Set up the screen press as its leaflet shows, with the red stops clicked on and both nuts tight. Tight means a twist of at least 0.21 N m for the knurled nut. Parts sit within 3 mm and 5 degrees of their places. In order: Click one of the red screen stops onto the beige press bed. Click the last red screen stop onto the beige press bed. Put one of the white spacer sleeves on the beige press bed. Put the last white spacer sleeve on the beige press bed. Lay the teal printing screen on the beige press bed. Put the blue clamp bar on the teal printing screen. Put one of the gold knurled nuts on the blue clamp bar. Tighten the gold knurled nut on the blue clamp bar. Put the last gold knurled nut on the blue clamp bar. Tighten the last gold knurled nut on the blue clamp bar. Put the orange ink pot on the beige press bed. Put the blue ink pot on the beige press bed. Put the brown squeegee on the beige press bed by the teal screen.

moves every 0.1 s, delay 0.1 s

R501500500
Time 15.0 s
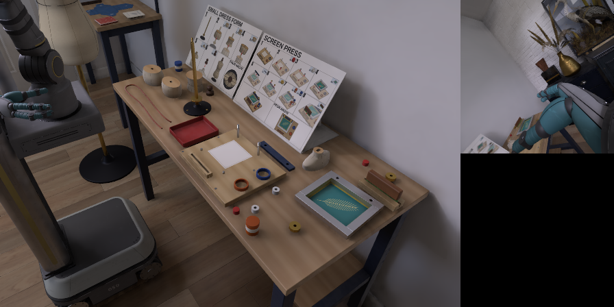C540 R393603423589506545546496411081t513490603i518589604m503589605e351555485

B501498500
B504493500
B507485500
R503500500 B511476500
B515468500
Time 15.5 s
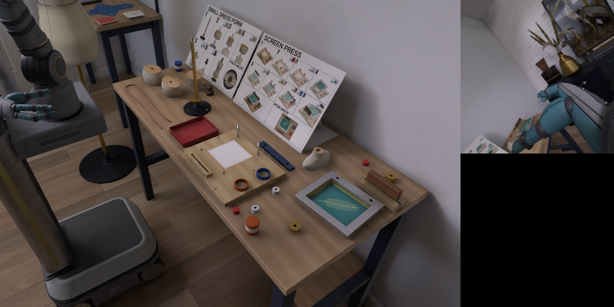C540 R399603419589506545545496411081t513490603i518589604m503589605e356555481

B519461500
B522454501
B525448501
B528443501
B530439500
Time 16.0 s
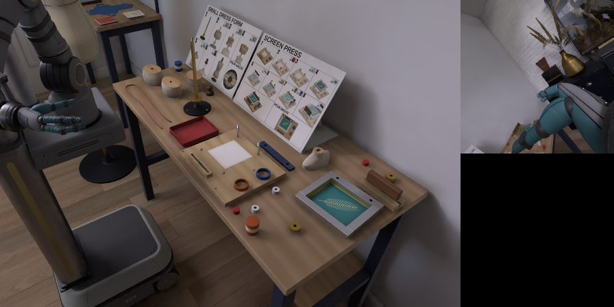C540 R420603407589506545546496411081t513490603i518589604m503589605e379555468

B531436500
B532433500
B533432501
B533431501
B533432501
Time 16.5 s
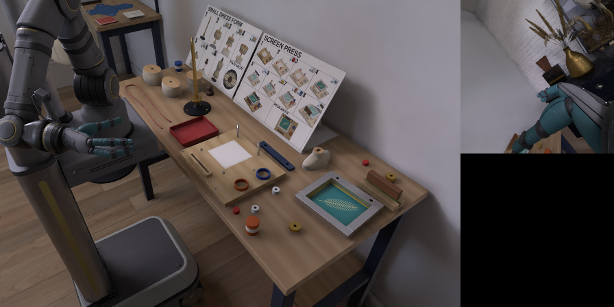C540 R452603387589506546546496411081t513490603i518589604m503589605e410555448

B532433500
B531436500
B530439500
B528444501
B525449501
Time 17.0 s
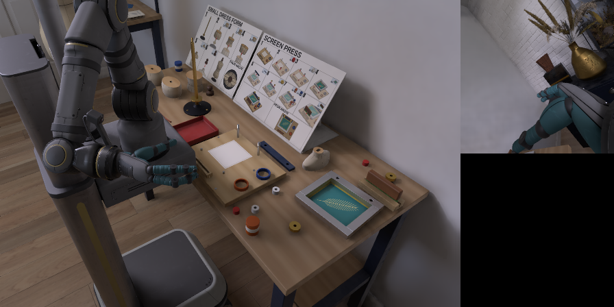C540 R483603369589506546546496411081t513490603i518589604m503589605e440555430

B521455501
B518462500
B515469500
B511477500
B507485500
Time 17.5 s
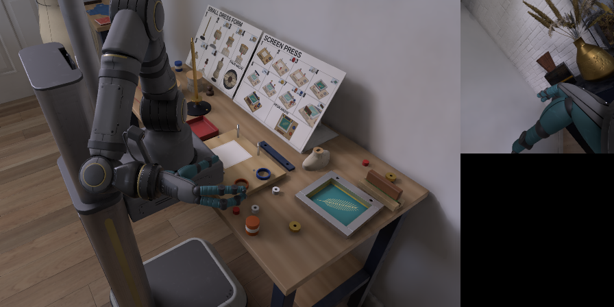C540 R501603358589506546546497411081t513490603i518589604m503589605e458555419

B503493500
hold
hold
hold
hold
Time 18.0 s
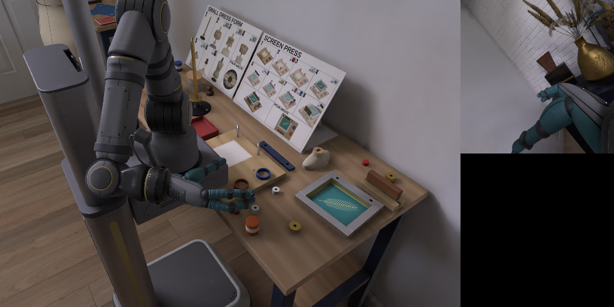C540 R501603357589506546546496411081t513490603i518589604m503589605e459555418

R518504501494500501500
R534509502487499502500
R553514505480498504500
R563517508476497504500t500501500
R569519510474496505500i500499500m500499500
R571520511473495505500t500502501i500498501m500497500
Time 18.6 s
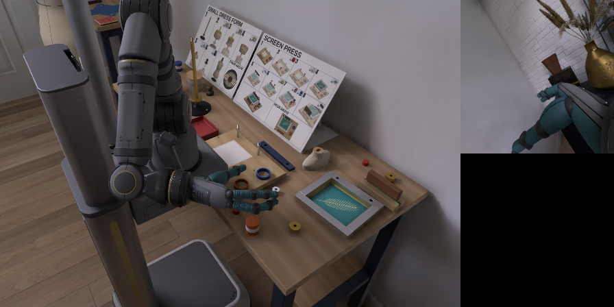C540 R518608359587520545549478416081t513491603i518589604m503589605e462556417

R572521512473494505500t500506502i500498501m500498500
R571521513473494505500t500506501i500495501m500498500
R571521516474493505500i500494501m500495500
R570521518474492505500t500504500i500494500
R569522521474491506500t500503500i500496499m500495500
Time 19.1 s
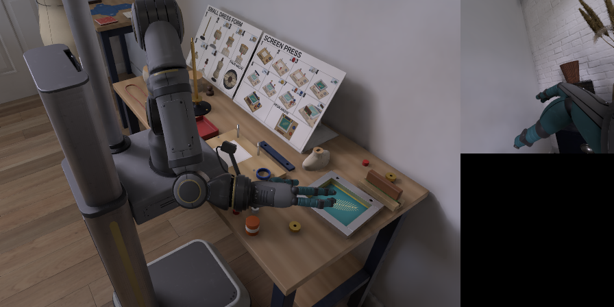C540 R544617363581540542558455432072t513497605i518580607m503584605e469558411

R568524525474490506500t500504500i500496498m500495500e520511483
R566525528475489506500i500500499m500495500
R563526531475488506500t500506500i500497500m500493500
R560525536476487506500t500503500i500495500
R558525541476487507500t500506500i500492500m500493500
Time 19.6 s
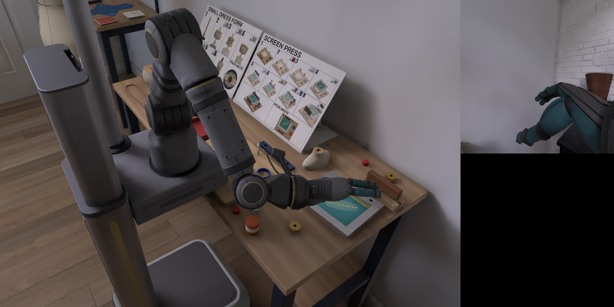C540 R568627373571559538570442458059t513504605i518575606m503576605e477562405

R555527545477486507500t500509500i500496500
R552528548477486507500t500510500i500495500m500493500
R551530551478485508500t500508500i500495500
R550531555479484509500t500503500m500495500
R547533558481485510500t500499500i500499500m500498500
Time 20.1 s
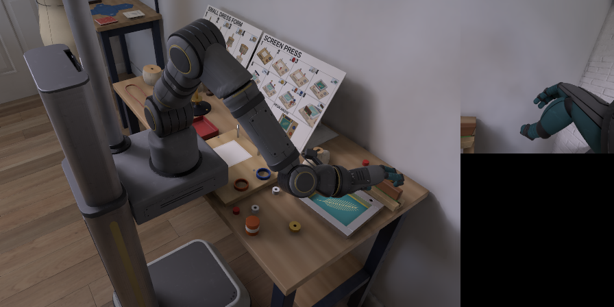C540 R586637388560574531580441486041t513514605i518567605m504568605e488567404

R543534561482485511500t500508498i500494499m500496499e532516506
R538534564483486511500t500501500i500498500m500498500e531515509
R534533567483486512500t500509498i500494499m500496499e530515513
R530532569484487512500t500498500i500501500m500499500
R526532570486488513500
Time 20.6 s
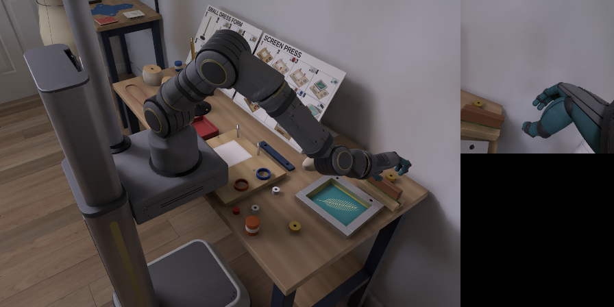C540 R600651411542588523587454515031t513519604i517562605m504563605e500573408

R523532571488491514500
R521532571489495515500
R518532571490498515500
R515533571491500515500
R513535571491500515500
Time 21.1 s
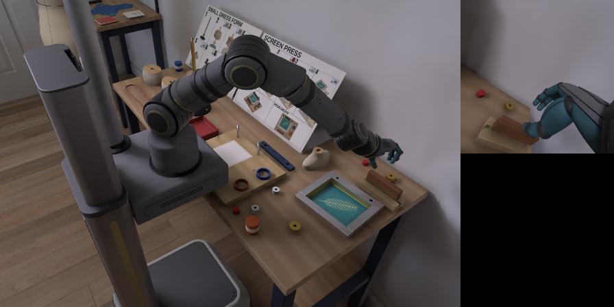C540 R608665440521597511593477530035t513516604i518564605m504563605e512579421

R512537570491501515500
R509540565491501515500
R506539556492501513500
R503530539494501509500
R501518523
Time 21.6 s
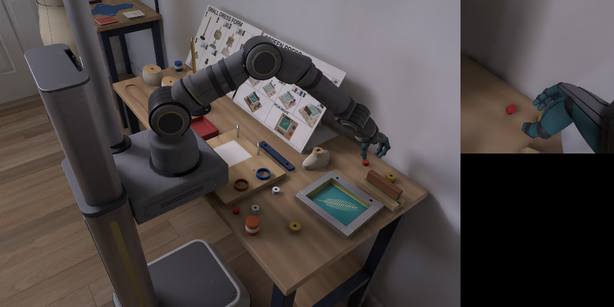C540 R611678461504600502595496530035t513516604i518564605m504563605e519593450

R500508510498500502500
hold
hold
hold
R501507499
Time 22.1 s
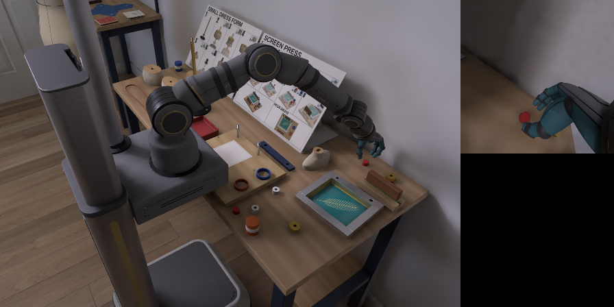C540 R611682465501600499595500530035t513516604i518564605m504563605e519595453

R502514500t500502500i500498500m500498500
R502519500t500504500i500496500m500496500
R501518501
R500513501t500504500i500496500m500496500
R500508500t500503500i500496500m500496500
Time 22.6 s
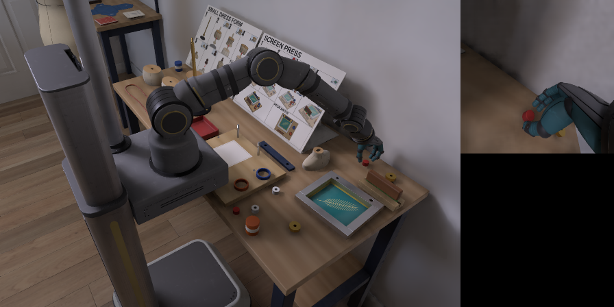C540 R612687465500600500595500530029t513519604i517560605m504560605e521599452

Rt500503500m500496500
Rt500503500i500496500m500496500
Rt500503500i500496500m500496500
Rt500503500m500496500
Rt500503500i500496500m500496500
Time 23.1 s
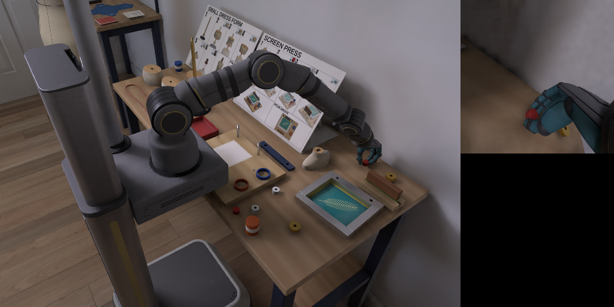C540 R612688465501600499595500530018t513523604i517554605m504553605e521599452

Rt500503500i500496500m500496500
Rt499499500i500496500m500501500
Rt500502500i500499500m500501500
R499498500501501500500t500507498i500498499m500499499
R498489499501503497500
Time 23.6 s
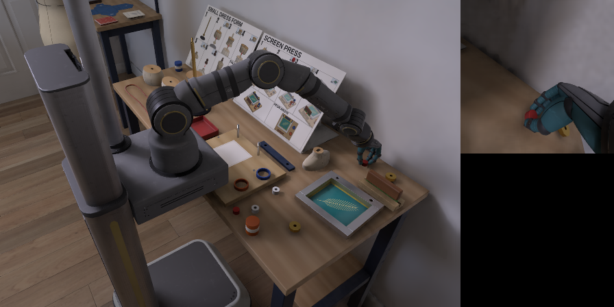C540 R612688465501600500595500530016t513523605i518552605m504553605e521599452

R496479497502507493500t500505499m500498500
R493470496503510489500t500503500
R488467494504513487500
R484467494504511485500t501504499
R482465494504507484500
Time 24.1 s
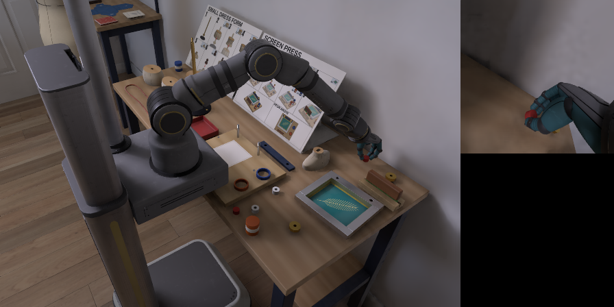C540 R610680464511599503597488520015t513525605i518552605m503552606e518587443

R482461496503503482500
R481455499503498479500t500504499m500497499
R477454500503494477500t500505499
R472459498503492475500t500506499i500497500
R468467497502490475500i500497499
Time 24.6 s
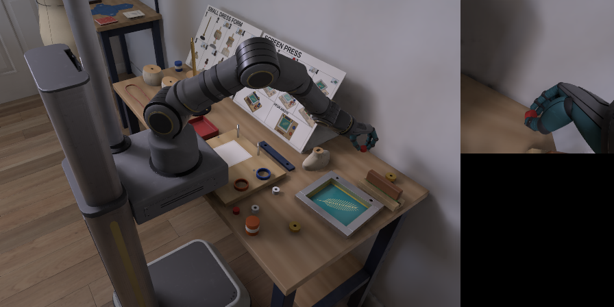C540 R603667461535594505592465517014t514525604i518552605m503552605e512580417

R471487497502491476500m500497499
R477507498501491478500
R486515500502493484500
R492514500
R497507501501498496500
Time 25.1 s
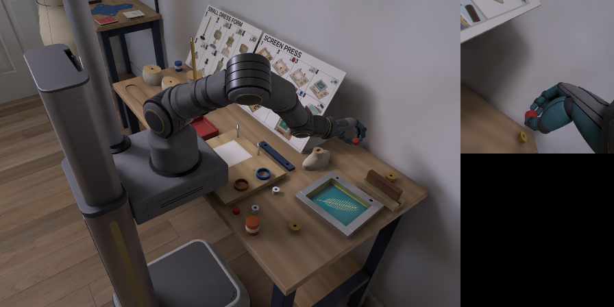C540 R595664460559580512576440526014t514525605i518551605m503552605e510586405

hold
hold
R500501500
hold
B495500500
B485500500
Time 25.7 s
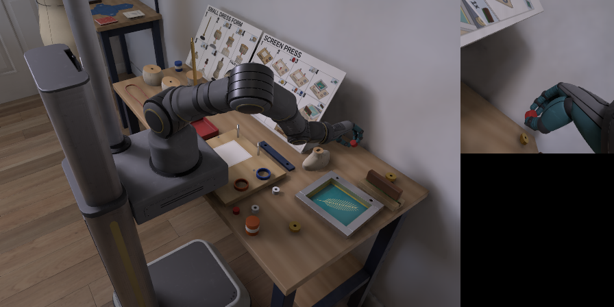C540 R594665460560579512575439526014t514525605i518551605m503552605e510587404

B471500501
B459499501
B449499501
B441499502
B435500502
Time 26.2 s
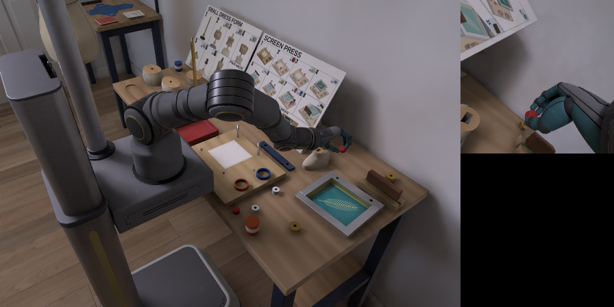C540 R576665449560579512575439526014t514525605i518551605m503552605e493587393

B431500502
B429499502
B430499502
B434499501
B441500501
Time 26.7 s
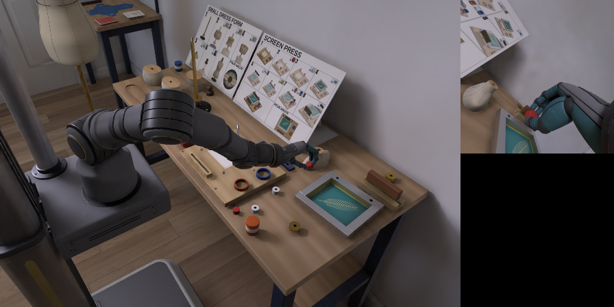C540 R547664431560579513575439527014t514525605i518551605m503552605e464587374

Rt499505498m501496498 B449499501
B459500501
B471500501
B484500501
hold
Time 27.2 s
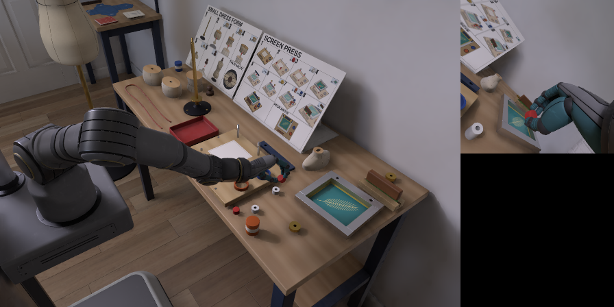C540 R531664421560579513574439527014t513525604i518551605m504552605e448587364

hold
hold
hold
R489502511497497503500
R477504523494494507500
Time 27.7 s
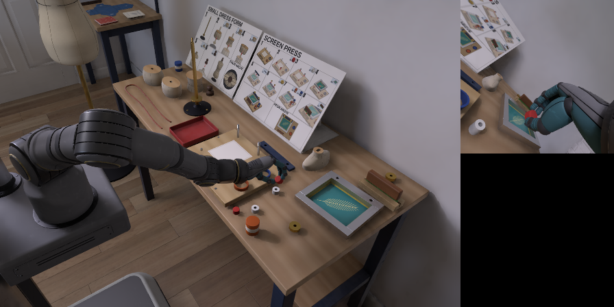C540 R531664421560579513574439527014t513525604i518551605m504552605e448587364

R465504537491491510500
R458504546490490513500
R454504552491491514500e495474535
R451505554493494516500e495477538
R449506554495497516500
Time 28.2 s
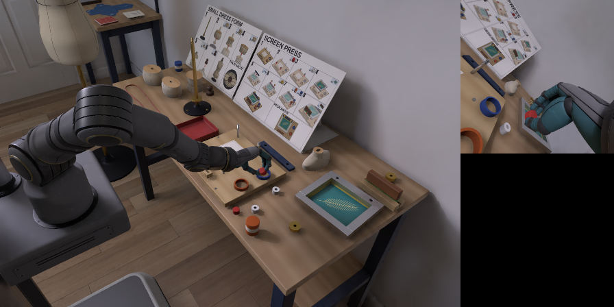C540 R518666435547587510578453541014t513525604i518551605m504552605e447578375

R448507553496500517500
R448508553497502517500
R448509552497504517500e496490543
R449510553498506517500e499497542
R450511554498507517500e502503540
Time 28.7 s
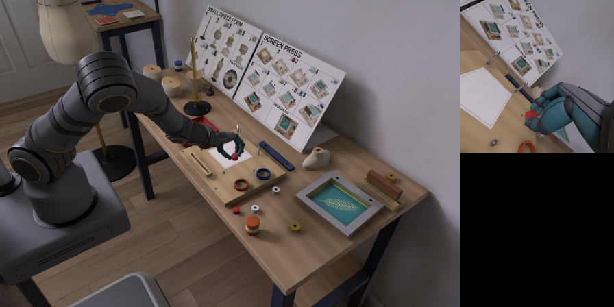C540 R498670455528596506587472542014t513525604i518551605m504552605e446573391

R449514554497507518500t501506499i500499500e505509541
R449516553497507517500e508514540
R454520547497506516500
R462522538497505514500
R476518524498504510500
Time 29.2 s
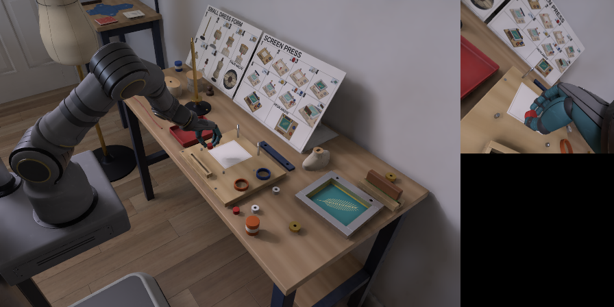C540 R478676476506600501594494534014t514525604i518552605m504552605e449578406

R487511513499502506500
hold
hold
hold
hold
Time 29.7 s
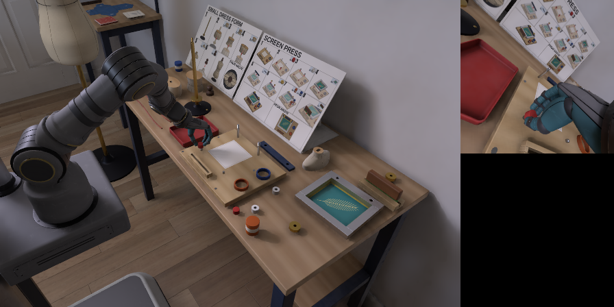C540 R474679479500600500595500532014t514525604i518552605m504552605e450581409

hold
hold
hold
R501499499
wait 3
Rt499507498i499496499
R501500500498500499500t499511497i499494498m500495498
R502500501497500498500t499512497
R502503501m500494498
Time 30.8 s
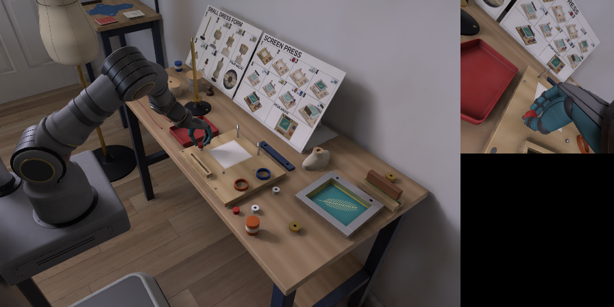C540 R475679479501600498595499532013t513526604i517551605m504552605e450581409

R502505501
R501507501
R500508501
R500508500
R500508500
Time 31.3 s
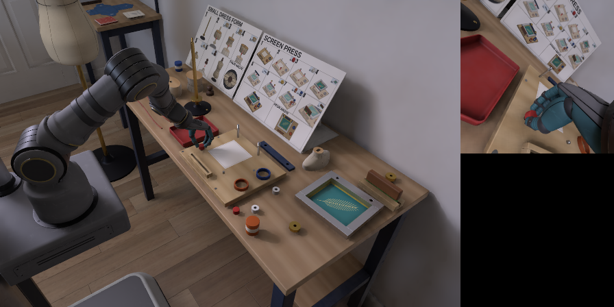C540 R475682480502600497595499532013t513526604i517551605m504552605e450582411

R500508500
R501507501
hold
R501503500
hold
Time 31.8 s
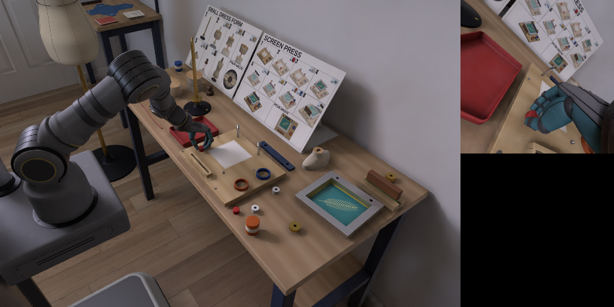C540 R475684480502600497595499532013t513525605i517550604m504551605e451584412

hold
R501499500
R501496500
hold
R501496500
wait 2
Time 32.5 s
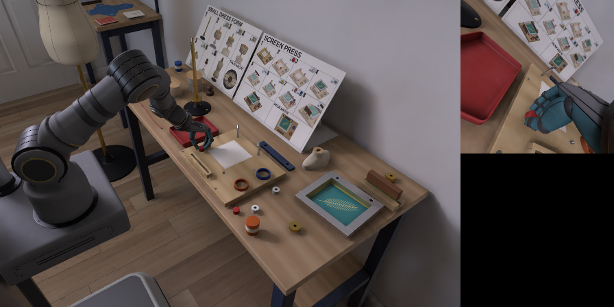C540 R475683480502600497595499532013t513525605i517550605m504551605e451583412

hold
Rt500507499i500498500m500497499
R501499500t500501500i500501500m500501500
Rt500499500
R501498499t500499500i500502500m500502500
R503486494500498500500t500499499i500503500m500502500
R506473487500497500500t500498499i500504500m500503500e491480479
R512466472500493501500t500493499i500509500m500509500e486470465
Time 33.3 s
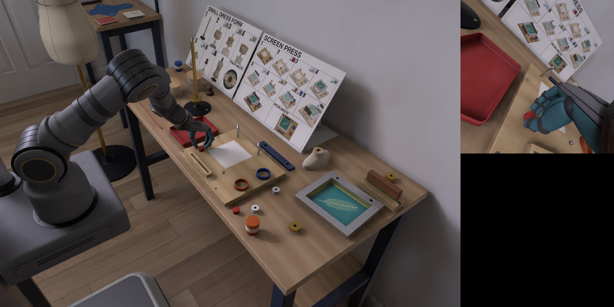C540 R475681480502600497595499533018t513523605i517553605m504553605e450581410

R518467456500491501500t500492500i500509501m500510500e481466454
R524474443500488501500t500494500
R527481435500487501500i500504500
R528488432500486501500
R528492432500486501500
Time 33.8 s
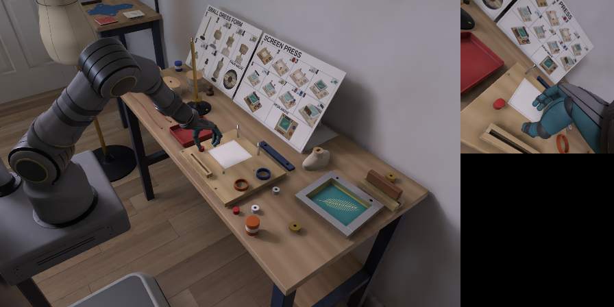C540 R483671462502600498590499545036t513515604i517563605m503564605e441569393

R529496432501487501500e479487465
R529500432501487501500e484492469
R530504431501487501500e490498472
R530508429500486501500
R529514431500486501500
